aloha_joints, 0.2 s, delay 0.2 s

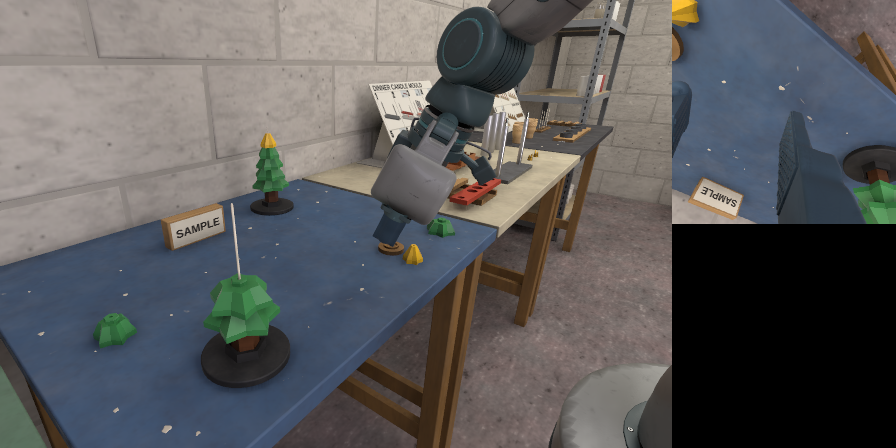R joints -6 -6 139 17 26 -41, 416 74 907, 35 17 -92, -54 84 -5, 68. Torso joints 30. Camera 66 435 1125, 73 -56 -38, -61 -79 1
[-0.108, -0.097, 2.422, 0.298, 0.457, -0.722, 0.75, 0.030]

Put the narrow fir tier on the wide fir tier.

[0.165, -0.011, 2.366, 0.418, 0.481, -0.985, 0.75, 0.030]
